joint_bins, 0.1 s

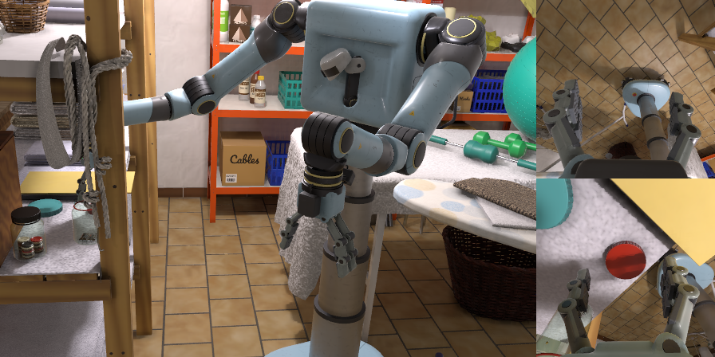R joints 27 37 55 33 -88 -107, 460 -574 47, 0 1 -100, -100 6 0, 88. L joints 53 0 61 0 -113 0, 615 241 229, 0 0 -100, 0 -100 0, 104. Torso joints 605. Camera 1371 669 731, -75 -54 -38, -60 80 6

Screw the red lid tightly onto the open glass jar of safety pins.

128 128 128 128 128 128 216 128 128 128 128 128 128 255 128
